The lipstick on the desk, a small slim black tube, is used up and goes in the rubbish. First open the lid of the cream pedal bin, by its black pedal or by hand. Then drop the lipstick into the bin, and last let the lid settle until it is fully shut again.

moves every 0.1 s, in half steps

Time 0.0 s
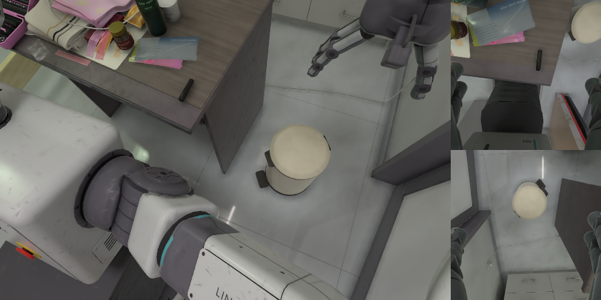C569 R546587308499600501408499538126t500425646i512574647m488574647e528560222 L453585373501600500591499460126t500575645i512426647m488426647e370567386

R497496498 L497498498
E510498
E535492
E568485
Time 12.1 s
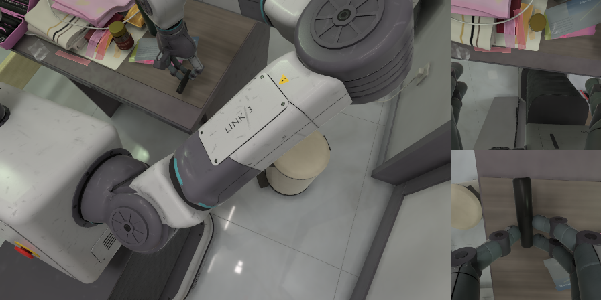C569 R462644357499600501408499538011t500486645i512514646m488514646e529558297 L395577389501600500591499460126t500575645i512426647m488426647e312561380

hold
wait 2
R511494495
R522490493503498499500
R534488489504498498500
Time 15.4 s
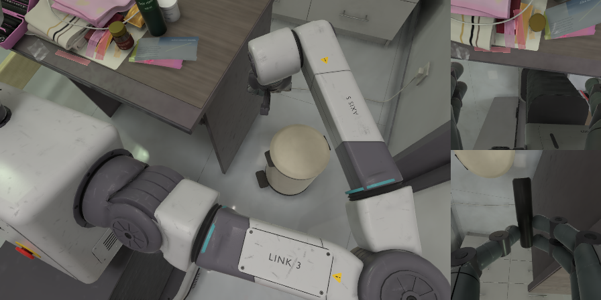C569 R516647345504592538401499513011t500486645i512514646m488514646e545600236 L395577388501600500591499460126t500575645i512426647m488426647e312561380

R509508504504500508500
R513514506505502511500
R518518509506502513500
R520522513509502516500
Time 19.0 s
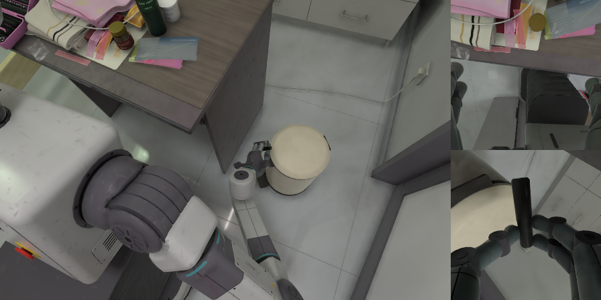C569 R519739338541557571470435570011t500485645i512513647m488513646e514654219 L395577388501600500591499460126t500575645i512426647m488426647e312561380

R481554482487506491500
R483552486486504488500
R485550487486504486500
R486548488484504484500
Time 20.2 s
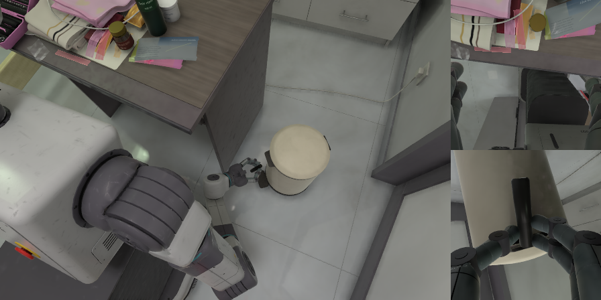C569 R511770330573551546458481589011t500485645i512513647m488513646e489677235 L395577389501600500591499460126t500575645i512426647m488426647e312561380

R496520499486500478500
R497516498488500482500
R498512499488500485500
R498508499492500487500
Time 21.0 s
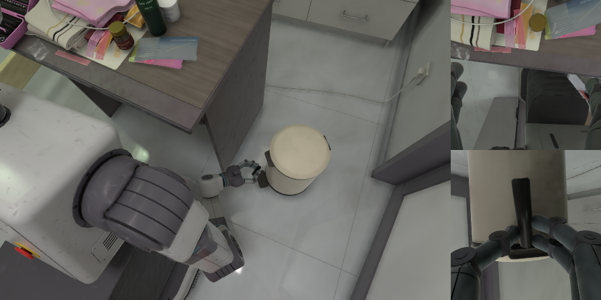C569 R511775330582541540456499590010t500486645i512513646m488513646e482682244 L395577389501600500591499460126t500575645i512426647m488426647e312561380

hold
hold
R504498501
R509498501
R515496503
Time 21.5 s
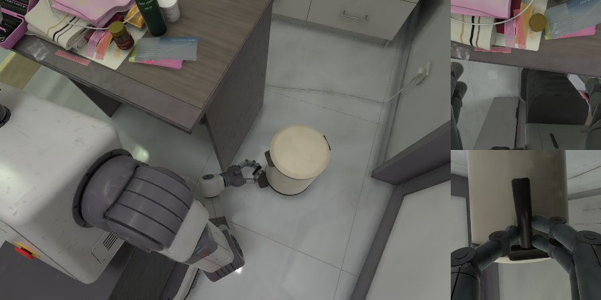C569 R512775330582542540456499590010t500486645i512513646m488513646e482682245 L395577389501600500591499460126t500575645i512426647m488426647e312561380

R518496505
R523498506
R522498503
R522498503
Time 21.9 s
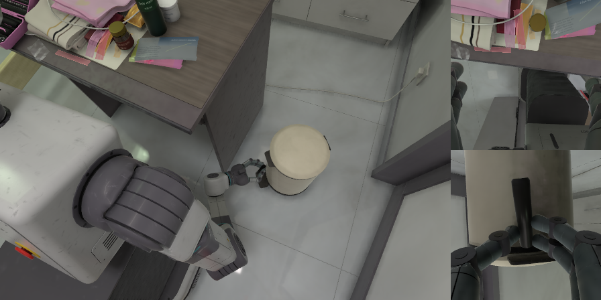C569 R517775332582541540456499590010t500486645i512513646m488513646e484682246 L395578389501600500591499460126t500575645i512426647m488426647e312561380

R521498504
R520498506
R520496506
R517496504
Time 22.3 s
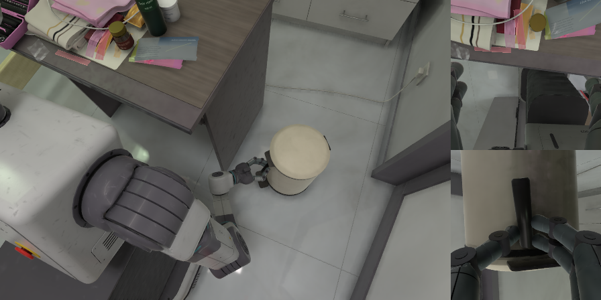C569 R521775333582541540456499590010t500486645i512513646m488513646e486681247 L395578389501600500591499460126t500575645i512426647m488426647e312561380

R511498502
R506494502
R503490499
R501484498
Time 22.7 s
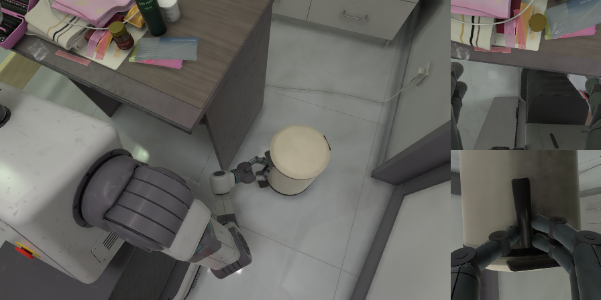C569 R522774333582542540456499590010t500486645i512513646m488513646e487681246 L395577389501600500591499460126t500575645i512426647m488426647e312561380

R501480498
R503476499
R500472500
R500468500
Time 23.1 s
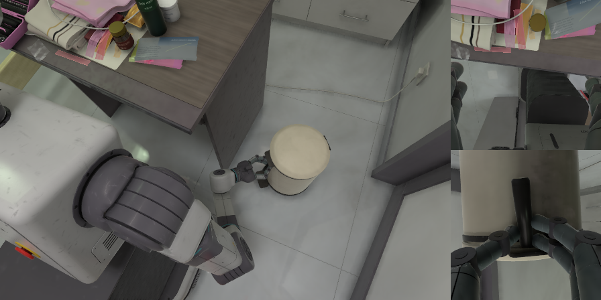C569 R523770333581542540456499590010t500486645i512513646m488513646e488680243 L395577389501600500591499460126t500575645i512426647m488426647e312561380

R504464501e515492488
R506464502
R507462500
R507464500
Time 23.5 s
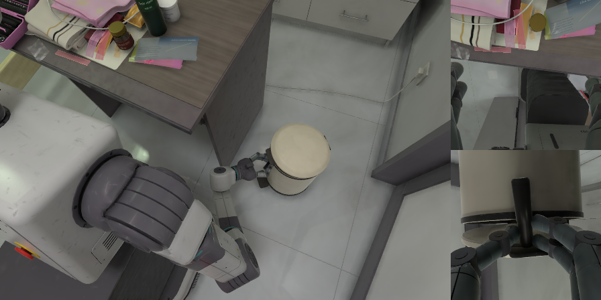C569 R524762334581542540456499590011t500486645i512513646m488514646e491678239 L395577389501600500591499460126t500575645i512426647m488426647e312561380

R508464503
R509464501
R509464501
R511464502
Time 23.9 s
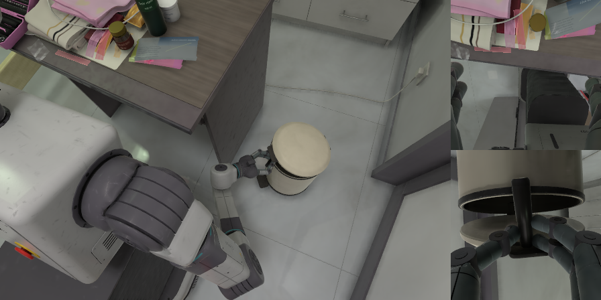C569 R525755334581542540456499590011t500486645i512513646m488513646e494676236 L395577389501600500591499460126t500575645i512426647m488426647e312561380

R511464502
R511464502
R511464502
R511468502
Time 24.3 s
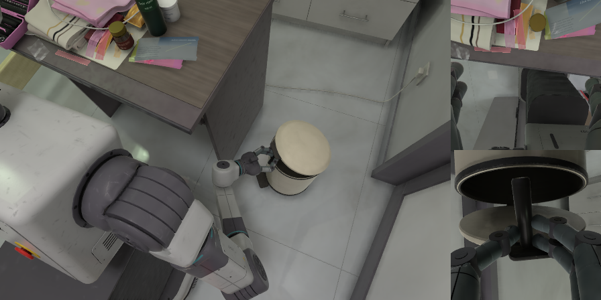C569 R528747335581542540456499590010t500486645i512513646m488514646e496674233 L395577389501600500591499460126t500575645i512426647m488426647e312561380

R509472501
R509476501
R506480502
R504484501t500512496
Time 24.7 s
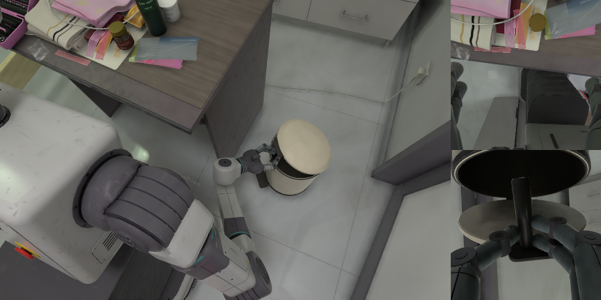C569 R529744335581542540456499590010t500486645i512513646m488513646e498672232 L395577389501600500591499460126t500575645i512426647m488426647e312561380

R504488501
hold
hold
R500496500
hold
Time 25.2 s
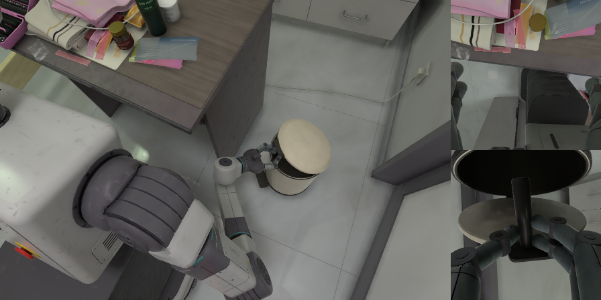C569 R530743335582542540456499590011t500486646i512513646m488513646e498672231 L395577389501600500591499460126t500575645i512426647m488426647e312561380

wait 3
R500498500
hold
hold
R503494499
R504490501
R506486499499500502500
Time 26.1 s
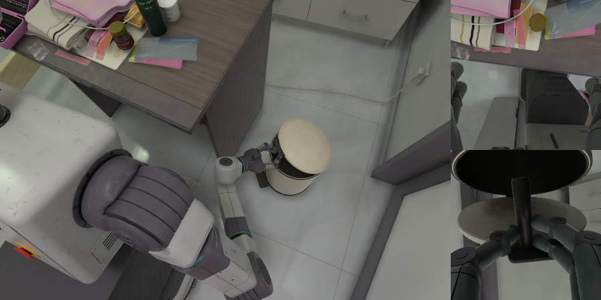C569 R530742336582542540456499590011t500486646i512513646m488513646e498672231 L395577389501600500591499460126t500575645i512426647m488426647e312561380

R506484499
R509482501499500502500
R511478502499500502500e513494502
R513476502499500502500
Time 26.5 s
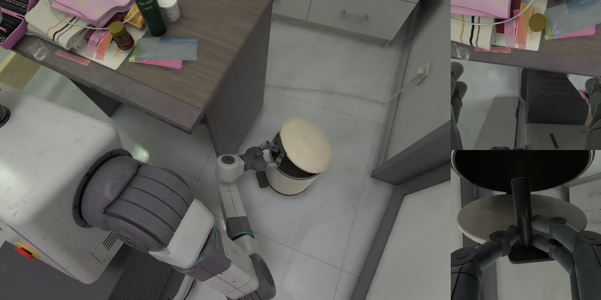C569 R532739336581543540456500590011t500486646i512513646m488513646e500670230 L395577389501600500591499460126t500575645i512426647m488426647e312561380

R515474503498500503500
R518470502498500503500
R519468503498500503500
R519468503498500506500
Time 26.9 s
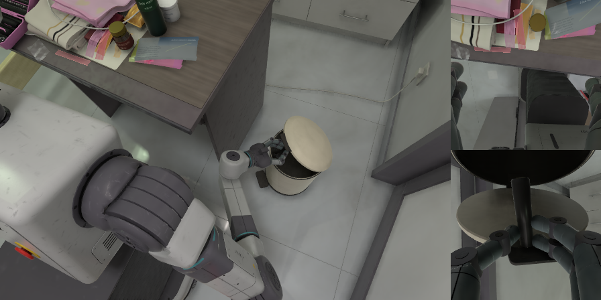C569 R536733337580546539456500590011t500486646i512513646m488513646e503668229 L395577389501600500591499460126t500575645i512426647m488426647e312561380

R519468503498500506500
R521468504497500505500
R523468506497502505500
R524470504498502506500
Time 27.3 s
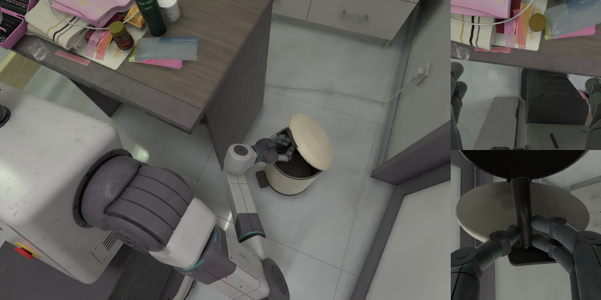C569 R540727338578550538456500590011t500486646i512513646m488513646e507666228 L395577389501600500591499460126t500575645i512426647m488426647e312561380

R524470504497500508500
R527470503497500508500
R527472503498500506500
R526472505497500505500e524486507
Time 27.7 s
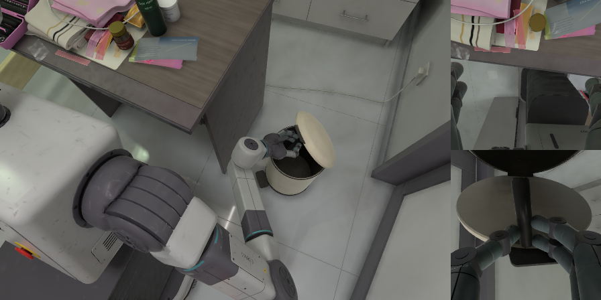C569 R546722339575555537456499590011t500486646i512513646m488513646e511663228 L395577389501600500591499460126t500575645i512426647m488426647e312561380

R527474506496500507500
R529474507497500508500
R528476505497500508500
R528476505497500505500
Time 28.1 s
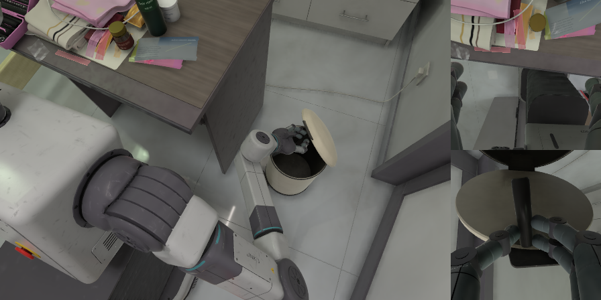C569 R552717341572560535456499590011t500486646i512513646m488513646e516659228 L395577389501600500591499460126t500575645i512426647m488426647e312561380

R529476507497500505500
R527480506497500508500
R524482504498500506500
R521486502497500505500t500513494m500492498
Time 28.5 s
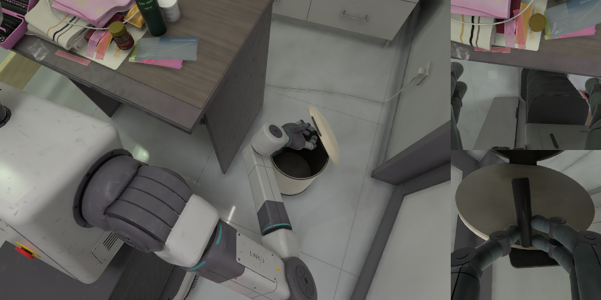C569 R557713342569564534456499590011t500486646i512513646m488513646e519657230 L395577389501600500591499460126t500575645i512426647m488426647e312561380

R518486502498500503500
R517488504499500504500
R513490502499500504500
R511490502
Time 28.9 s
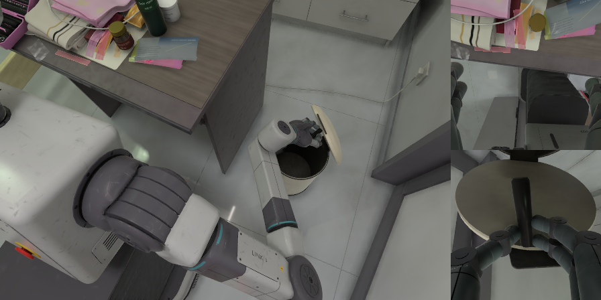C569 R561712343567567533456499590010t500486645i512513646m488514647e521655231 L395577389501600500591499460126t500575645i512426647m488426647e312561380

R508492503499500502500
hold
hold
hold
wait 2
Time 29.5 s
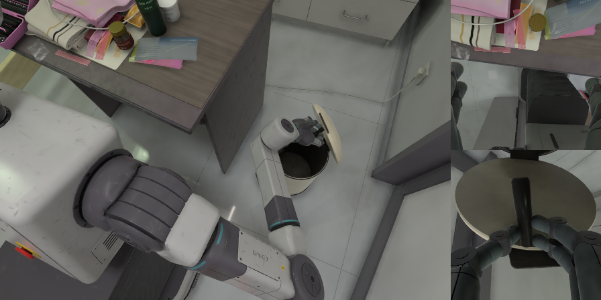C569 R562711343566568533456499590010t500486645i512513646m488514647e522655231 L395577389501600500591499460126t500575645i512426647m488426647e312561380

R498496496
hold
hold
hold
R498498499t500506498i500494498m500496499
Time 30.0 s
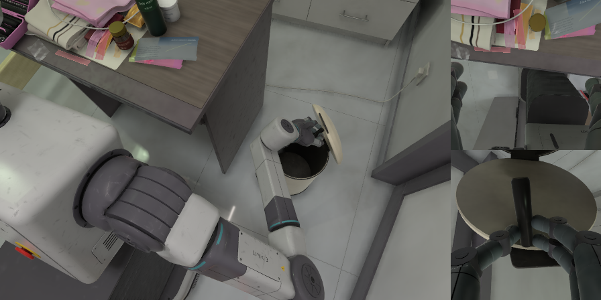C569 R562711343566568533456499590010t500486645i512513646m488514647e522654231 L395577389501600500591499460126t500575645i512426647m488426647e312561380

Rt500501500i500499500m500499500
Rt500499500i500501500m500501500
Rt500499500i500502500m500502500
Rt500498499i500502499m500503499
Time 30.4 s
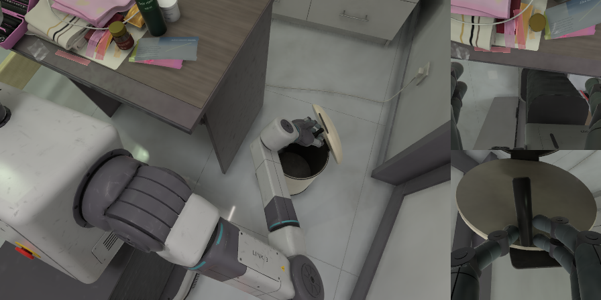C569 R562711343566568533456499590015t500484646i512516647m488516647e522655231 L395577389501600500591499460126t500575645i512426647m488426647e312561380

Rt500497500i500503500m500503500
Rt500491500i500508500m500508500
Rt500487500i500513500m500513500
Ri500511500m500511500
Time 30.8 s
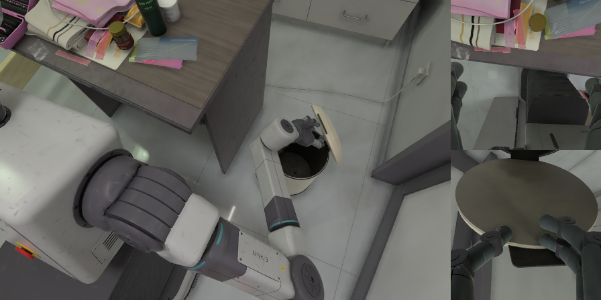C569 R562711343566568533456499590033t500474646i512524647m488524647e522655231 L395577389501600500591499460126t500575645i512426647m488426647e312561380

hold
hold
hold
Rt500499500
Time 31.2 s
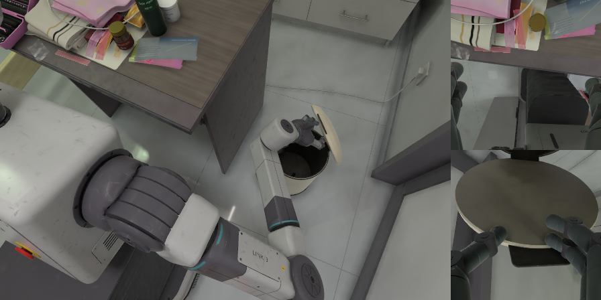C569 R562711343566568533456499590042t500470645i512529647m488529647e522655231 L395577389501600500591499460126t500575645i512426647m488426647e312561380

hold
Rt500499500
Rt500499500
hold
Rt500499500
hold
R498496499
R494498498501500498500
R489500498
R486502496502500497500
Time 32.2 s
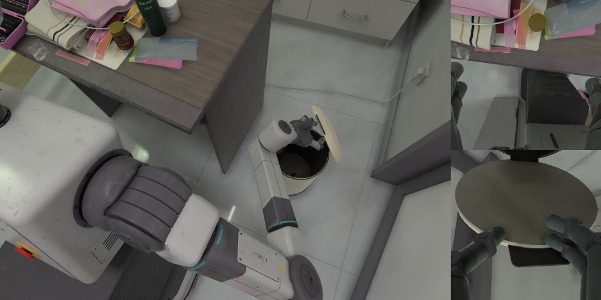C569 R561712343567567533456499590043t500469645i512529647m488529647e521655231 L395577389501600500591499460126t500575645i512426647m488426647e312561380

R484502494
R482504495501500496500
R480504494502500494500t500501500
R475508491503500495500
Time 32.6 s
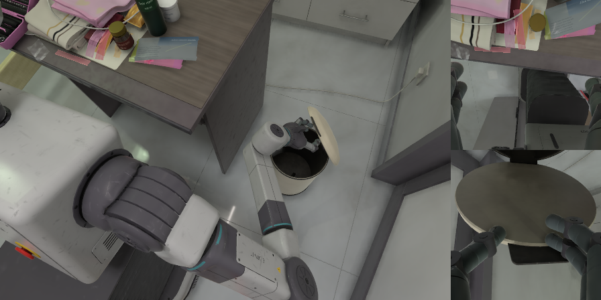C569 R557713342569564534456500590043t500469645i512529647m488529647e519656230 L395577389501600500591499460126t500575645i512426647m488426647e312561380

R472510491503500495500
R471514493503500492500
R471516493503500492500
R470518492503500492500
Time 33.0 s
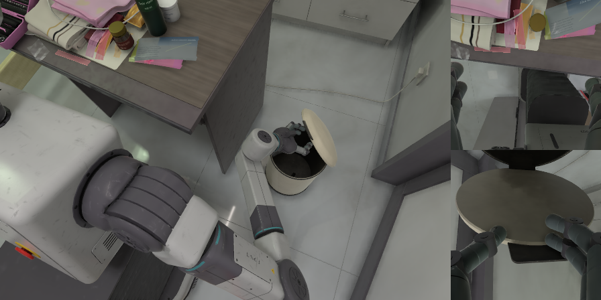C569 R551717340572560535456500590042t500470645i512529647m488529647e515659228 L395577389501600500591499460126t500575645i512426647m488426647e312561380

R468518490503500492500
R468520490504500493500
R470522492506500492500
R470524492504500491500
